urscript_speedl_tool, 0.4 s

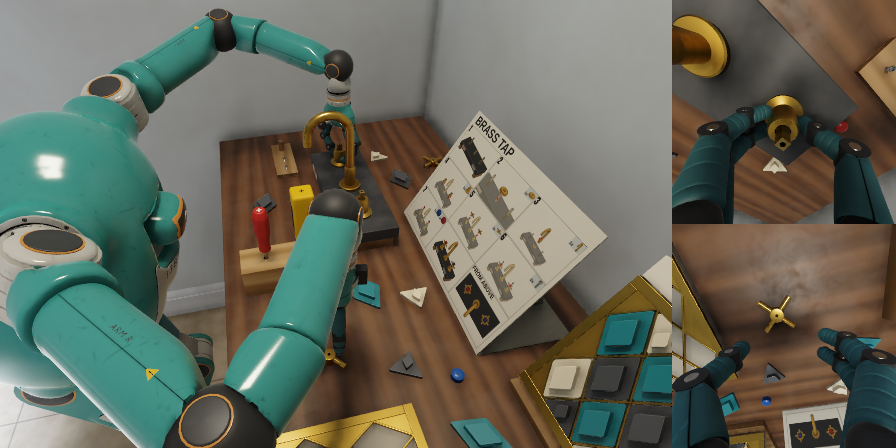R -9 595 437, 0 100 0, -4 0 100, 75, tips 0 -47 145, 12 45 146, -12 46 146. L -2 601 989, 0 100 0, -78 0 63, 26, tips 0 22 146, 12 -21 147, -12 -21 146. Base. Camera 692, -1 65 76, 100 2 0

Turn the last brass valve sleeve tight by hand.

speedl(in_tool([0.000, 0.000, 0.000, 0.00, 0.00, 0.00]), a=5) # right
rq_move(102) # right
set_thumb([0.000, 0.000, 0.000]) # right
set_index([0.000, 0.000, 0.000]) # right
set_middle([0.000, 0.000, 0.000]) # right
speedl(in_tool([0.001, 0.001, 0.001, 0.00, 0.00, 0.35]), a=5) # left
rq_move(235) # left
set_thumb([0.000, -0.014, -0.006]) # left
set_index([0.000, 0.009, -0.003]) # left
set_middle([0.000, 0.006, -0.002]) # left
set_base([0.000, 0.000, 0.000])
